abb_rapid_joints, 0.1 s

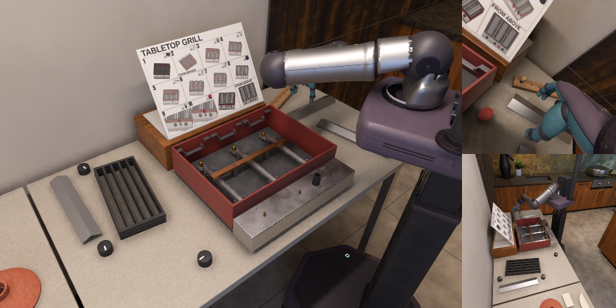R joints -14 103 -73 113 147 77 -89, 427 -281 133, 0 0 -100, 93 -37 -1, 74, tips 15 2 125, 24 91 126, 6 91 125, -10 40 66, -21 39 60. Torso joints 868. Base. Camera 57 907 833, 39 -67 -64, -86 -51 1
MoveAbsJ [-13.8,103.3,-72.8,112.8,146.6,76.8,-89.0], vmax, fine, tool0;
g_MoveTo 74.1;
Set_thumb [14.8,2.0,124.5];
Set_index [23.8,91.1,125.6];
Set_middle [6.5,91.2,125.3];
Set_ring [-9.5,40.3,65.7];
Set_little [-21.2,39.1,59.6];
Set_torso [868.1];
Set_base [0.0,0.0,0.0];

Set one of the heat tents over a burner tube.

MoveAbsJ [-4.9,105.3,-74.7,104.6,146.7,76.9,-89.8], vmax, fine, tool0;
g_MoveTo 74.3;
Set_thumb [14.9,2.6,124.5];
Set_index [23.7,91.3,125.5];
Set_middle [6.4,91.4,125.3];
Set_ring [-9.5,40.3,65.8];
Set_little [-21.1,39.2,59.7];
Set_base [0.0,0.3,0.0];
